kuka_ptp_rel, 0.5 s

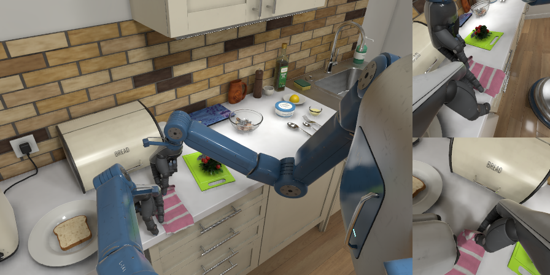R joints 16 15 0 104 13 -102 54, 696 -324 959, -12 44 -89, 65 -64 -40, 0, tips 22 54 175, 23 76 177, 9 64 89, -14 61 79, -32 60 72. L joints 65 3 -85 62 90 -65 -31, 670 -186 937, -23 19 -95, -2 98 20, 22, tips 22 -35 177, 22 -95 179, 9 -62 105, -14 -57 94, -30 -56 85. Torso joints 568. Camera 370 439 1765, 16 -80 -58, -98 -19 -2

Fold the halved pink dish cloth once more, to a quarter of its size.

R: PTP_REL {A1 0.18, A2 0.19, A3 0.21, A4 -0.25, A5 0.19, A6 0.02, A7 -0.23}
R: SET_thumb({thumb_x -0.1, thumb_y -1.2, thumb_z 0.1})
R: SET_index({index_x -0.1, index_y 0.1, index_z 0.6})
R: SET_middle({middle_x 0.2, middle_y -0.8, middle_z 5.1})
R: SET_ring({ring_x 0.3, ring_y -2.3, ring_z 4.9})
R: SET_little({little_x 0.3, little_y -0.8, little_z 3.2})
L: GRIP(24.6)
L: SET_index({index_x -1.1, index_y -1.7, index_z -0.9})
